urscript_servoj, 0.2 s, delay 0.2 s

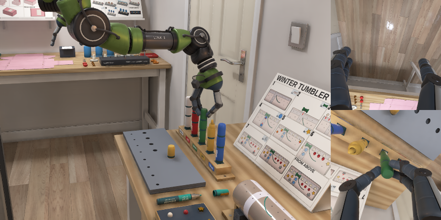R joints -5 16 71 -32 -72 -111, 590 -215 134, -4 9 -100, -53 84 10, 13, tips 0 -16 144, 12 14 145, -12 15 146. L joints 65 32 64 -38 -110 -74, 253 741 238, 0 0 -100, -100 0 0, 126, tips 0 75 145, 12 -74 147, -12 -74 147. Torso joints 842. Base. Camera 72 -1178 519, 34 88 -33, 93 -36 2
servoj([-0.0893, 0.2870, 1.2329, -0.5514, -1.2559, -1.9307]) # right
rq_move(229) # right
set_thumb([0.000, -0.016, 0.144]) # right
set_index([0.012, 0.014, 0.145]) # right
set_middle([-0.012, 0.015, 0.146]) # right
servoj([1.1332, 0.5500, 1.1157, -0.6692, -1.9224, -1.2881]) # left
rq_move(0) # left
set_thumb([0.000, 0.075, 0.145]) # left
set_index([0.012, -0.074, 0.147]) # left
set_middle([-0.012, -0.074, 0.147]) # left
set_torso([0.842])
set_base([0.000, 0.000, 0.0000])

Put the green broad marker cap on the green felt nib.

servoj([-0.0923, 0.2803, 1.2579, -0.5491, -1.2758, -1.9389]) # right
rq_move(255) # right
set_thumb([0.000, 0.000, 0.137]) # right
set_index([0.012, 0.002, 0.141]) # right
set_middle([-0.012, 0.001, 0.141]) # right
servoj([1.1343, 0.5499, 1.1177, -0.6694, -1.9232, -1.2901]) # left
set_base([0.000, 0.000, -0.0001])
